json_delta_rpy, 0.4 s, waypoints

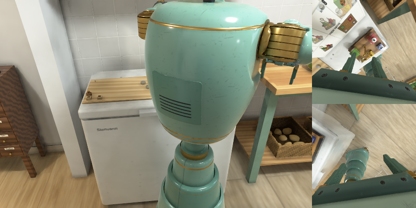R 354 -211 199, 0 0 -100, 0 -100 0, 110. L 486 140 245, 1 0 -100, -24 -97 0, 46. Base. Camera -722 -341 673, 68 51 -52, 58 -81 -4

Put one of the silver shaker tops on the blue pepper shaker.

{"right": {"position": {"x": -0.2, "y": 0.3, "z": 0.2}, "rotation": {"roll": -0.1, "pitch": -0.1, "yaw": 0.0}}, "left": {"position": {"x": -71.2, "y": 102.1, "z": -1.3}, "rotation": {"roll": 0.3, "pitch": 0.3, "yaw": 15.9}}, "base": {"forward": 0.0, "left": -0.1, "turn_left": 0.0}}
